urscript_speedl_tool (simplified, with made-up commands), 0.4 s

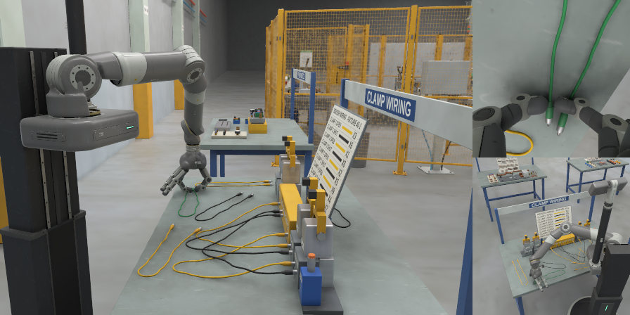R -182 555 1780, -1 100 -1, -95 -1 -30, 8, tips 0 -17 158, 30 125 157, 0 15 161, -30 124 157. Base. Camera 1409, 0 22 97, 100 0 0

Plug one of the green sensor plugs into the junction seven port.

speedl(in_tool([0.000, 0.000, 0.000, 0.00, 0.00, 0.00]), a=5)
rq_move(255)
set_thumb([0.000, 0.005, -0.001])
set_index([0.000, 0.000, 0.000])
set_middle([0.000, -0.011, 0.000])
set_ring([0.000, 0.000, 0.000])
set_base([0.000, 0.000, 0.000])
